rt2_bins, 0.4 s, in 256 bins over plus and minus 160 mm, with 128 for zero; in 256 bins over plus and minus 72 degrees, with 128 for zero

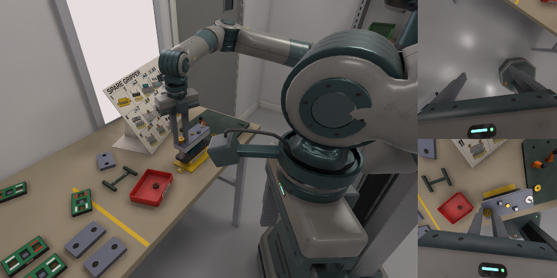R 645 -67 136, 0 0 -100, -88 -48 0, 24. L 462 429 276, 0 0 -100, 0 -100 0, 128. Base. Camera 563 588 604, -2 -81 -59, -100 3 -1

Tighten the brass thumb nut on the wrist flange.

0 128 128 128 128 128 117 255 128 128 128 128 128 128 0 128 128 128
